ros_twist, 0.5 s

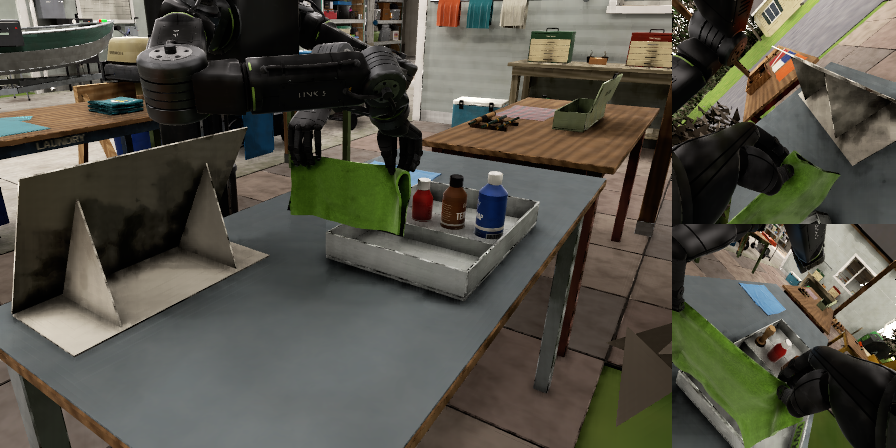R 480 -207 1006, 0 2 -100, 8 100 2, 0, tips 14 45 99, 20 53 105, 3 53 106, -11 46 102, -23 47 92. L 299 -197 1008, 0 -1 -100, 7 100 -1, 0, tips 14 -40 101, 18 -52 106, 4 -49 105, -11 -44 103, -23 -44 92. Base. Camera 735 -1053 1260, -37 85 -37, 92 39 0

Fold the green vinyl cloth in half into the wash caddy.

right_twist: {linear: {x: 0.089, y: -0.076, z: -0.006}, angular: {x: -0.04, y: 0.01, z: -0.19}}
right_gripper: {position: 0.000}
right_thumb: {thumb_x: 0.000, thumb_y: 0.000, thumb_z: 0.000}
right_index: {index_x: 0.000, index_y: 0.000, index_z: 0.000}
right_middle: {middle_x: 0.000, middle_y: 0.000, middle_z: 0.000}
right_ring: {ring_x: 0.000, ring_y: 0.000, ring_z: 0.000}
right_little: {little_x: 0.000, little_y: 0.000, little_z: 0.000}
left_twist: {linear: {x: 0.087, y: -0.042, z: -0.011}, angular: {x: 0.03, y: 0.00, z: -0.17}}
left_gripper: {position: 0.000}
left_thumb: {thumb_x: 0.000, thumb_y: 0.000, thumb_z: 0.000}
left_index: {index_x: 0.000, index_y: 0.000, index_z: 0.000}
left_middle: {middle_x: 0.000, middle_y: 0.000, middle_z: 0.000}
left_ring: {ring_x: 0.000, ring_y: 0.000, ring_z: 0.000}
left_little: {little_x: 0.000, little_y: 0.000, little_z: 0.000}
cmd_vel: {linear: {x: 0.000, y: 0.000}, angular: {z: 0.000}}
